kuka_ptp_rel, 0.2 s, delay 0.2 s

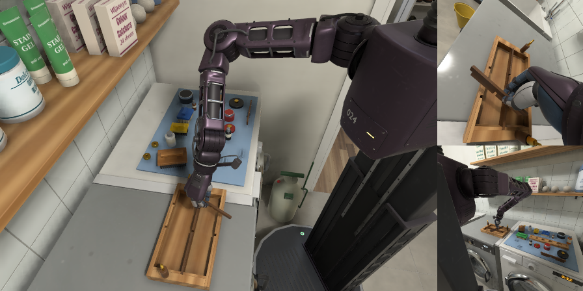R joints 84 38 -126 103 51 -32 48, 448 -96 932, -16 -11 -98, 73 65 -19, 1, tips 13 32 104, 19 45 105, 5 45 105, -9 36 47, -18 35 43. Torso joints 822. Base. Camera 520 323 1603, -18 -67 -72, -96 27 -1

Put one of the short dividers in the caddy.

PTP_REL {A1 -3.03, A2 -4.16, A3 5.50, A4 -10.56, A5 17.99, A6 -4.28, A7 -25.54}
GRIP(0.0)
SET_thumb({thumb_x -1.8, thumb_y -0.5, thumb_z 0.2})
